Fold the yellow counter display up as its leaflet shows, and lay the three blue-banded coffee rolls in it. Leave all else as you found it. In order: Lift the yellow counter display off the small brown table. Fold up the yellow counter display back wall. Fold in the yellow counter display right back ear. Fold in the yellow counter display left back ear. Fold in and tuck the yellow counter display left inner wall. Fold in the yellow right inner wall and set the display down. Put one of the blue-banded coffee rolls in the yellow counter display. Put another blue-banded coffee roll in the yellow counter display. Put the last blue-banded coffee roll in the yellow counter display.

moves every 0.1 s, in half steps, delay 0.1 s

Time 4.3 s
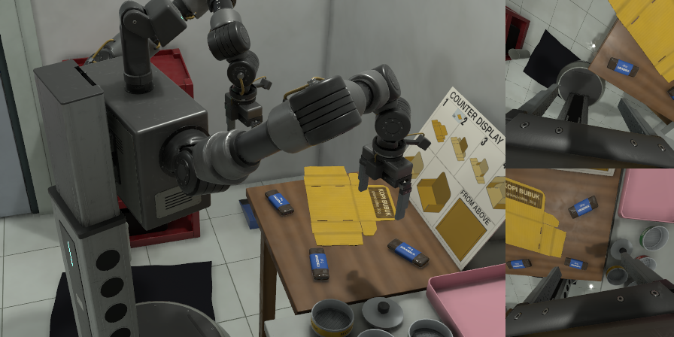C535 R571732547500600500554500416110e531646501 L495745627500600500554500416110e477655684

hold
R500496500 L500496500
R500488500e500490500 L500488500e500490500
R500478500e500478500 L500478500e500478500
R500466500e500466500 L500468500e500466500
R498458499e500458500 L499458502e497458500
R497448500e497452500 L499448502e496452502
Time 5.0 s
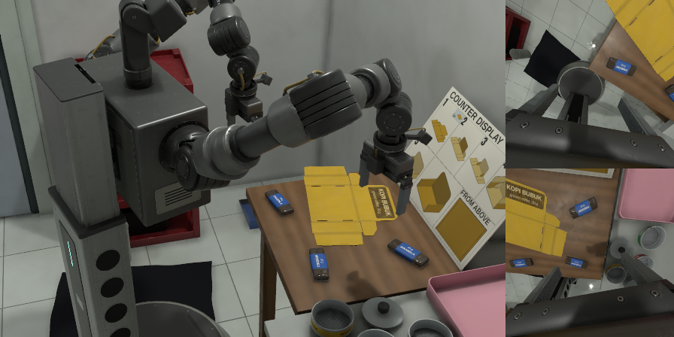C535 R572728547500600500554500416110e530642501 L495741627500600500554500416110e477651684

R499448502e497452500 L498448499e497452500
R500452500e499456502 L498454499e500456500
R500458500e500458500 L500458500e500458500
R500458500e500456500 L502456501e500456500
R500456500e500456500 L500456500e500456500
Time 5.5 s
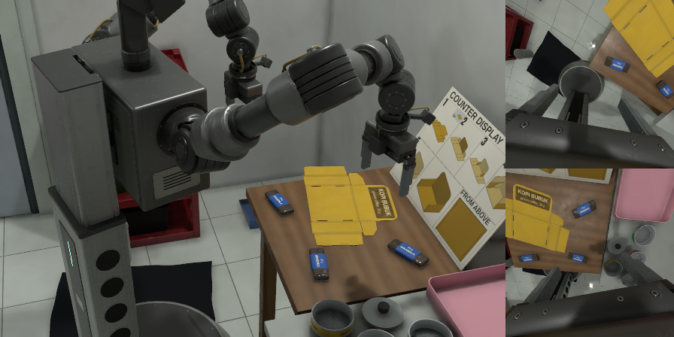C535 R571716547500600500554500416110e530630501 L495728627500600500554500416110e476639684

R500454500e500456500 L500456500e500456500
R499456502e500458500 L498458499e500458500
R499456502e500458500 L500456500e500456500
R500460500e500458500 L499460502e500458500
R500458500e500458500 L500458500e500458500
